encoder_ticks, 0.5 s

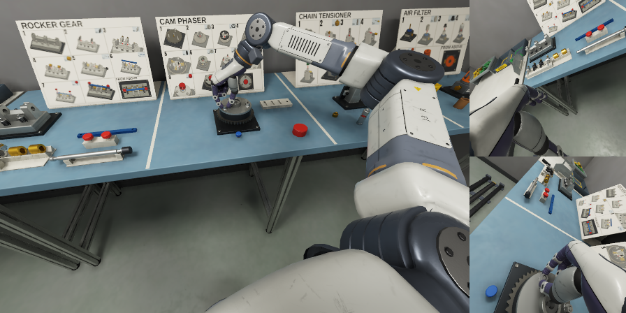R joints 107 58 -97 85 117 -67 -32, 592 -283 82, -1 -1 -100, 55 84 -1, 1, tips 14 35 124, 17 58 125, 7 44 69, -10 40 62, -21 39 56. L joints 89 92 -50 123 92 -91 32, 400 400 165, 0 0 -100, -100 0 0, 96, tips 15 12 123, 21 -106 124, 4 -106 125, -13 -107 122, -28 -104 102. Torso joints 491. Base. Head -31 46. Camera 119 -41 384, 60 -35 -72, -51 -86 0
3270,2706,943,3013,3381,1282,1681,1,14,35,124,17,58,125,7,44,69,-10,40,62,-21,39,56,3059,3098,1480,3450,3098,1014,2407,96,15,12,123,21,-106,124,4,-106,125,-13,-107,122,-28,-104,102,491,0,0,2048,1701,2570

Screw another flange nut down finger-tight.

3392,2718,817,3222,2971,1309,2542,0,17,45,121,18,47,121,7,44,65,-10,41,58,-21,41,53,3059,3098,1479,3451,3097,1014,2408,96,15,12,123,21,-106,124,4,-106,125,-13,-107,122,-28,-104,102,492,0,0,2048,1701,2570
